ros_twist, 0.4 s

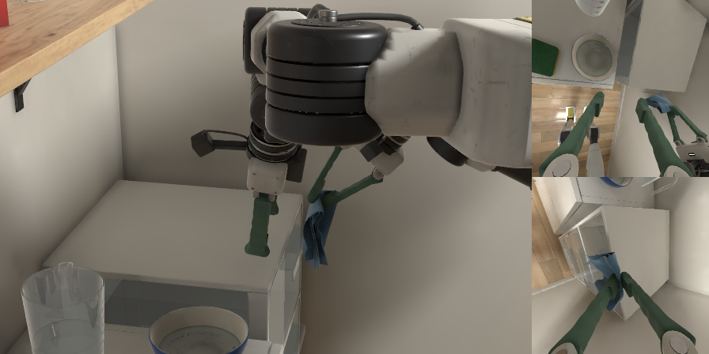R 511 -289 974, 66 0 -75, 75 0 66, 2. L 559 -23 1042, 15 -39 -91, 0 -92 39, 64. Camera 351 1103 1582, 16 -91 -38, -98 -18 1

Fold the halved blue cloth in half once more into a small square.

right_twist: {linear: {x: 0.191, y: -0.002, z: -0.040}, angular: {x: 0.01, y: 0.55, z: -0.02}}
right_gripper: {position: 0.000}
left_twist: {linear: {x: -0.001, y: 0.000, z: 0.000}, angular: {x: 0.00, y: 0.00, z: 0.00}}
left_gripper: {position: 0.064}
